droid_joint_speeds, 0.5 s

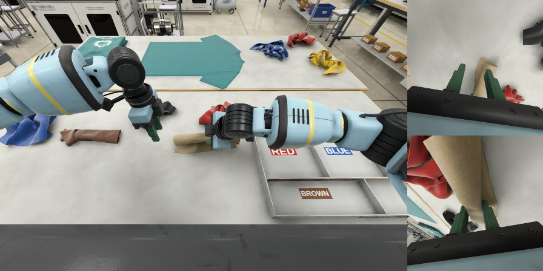R joints 97 28 -93 108 50 -63 -7, 514 -22 901, 43 31 -85, -89 0 -45, 27. L joints 106 38 -85 102 92 -89 -25, 478 147 972, -5 -10 -99, 100 1 -5, 39. Torso joints 453. Base. Head 0 52. Camera 161 0 1360, 62 0 -79, 0 -100 0

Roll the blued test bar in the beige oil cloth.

[-0.08, 0.05, -0.14, 0.40, -0.94, -0.20, 0.40, 0.84, 0.01, -0.11, 0.09, -0.14, 0.15, 0.04, -0.01, 0.59, -0.001, 0.000, 0.000, 0.000, 0.00, 0.00]
